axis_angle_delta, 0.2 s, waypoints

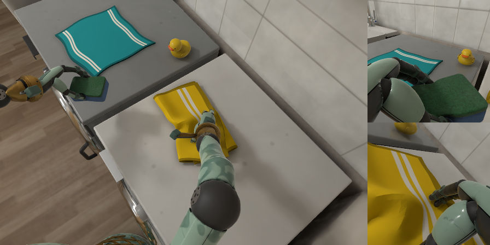R 520 -236 22, 12 19 -97, 96 -28 6, 81, tips 13 -7 102, 18 89 104, 3 89 106. L 536 101 131, 14 -73 -67, -99 -16 -4, 49, tips 13 -6 104, 18 -68 106, 4 -69 105. Camera 191 -200 710, 44 2 -90, 15 -99 6

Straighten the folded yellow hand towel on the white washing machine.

right position: 0.8 -0.1 -0.3; rotation: 0.27 -0.13 -0.95 13.4; thumb: 0.2 0.1 0.0; index: 0.0 0.0 0.1; middle: -0.1 0.1 0.0
left position: 0.0 -0.1 0.0; rotation: 0.27 0.92 -0.29 0.3; gripper: 3.5; thumb: 0.1 -0.4 0.0; index: 0.0 0.2 0.0; middle: -0.1 0.2 0.0
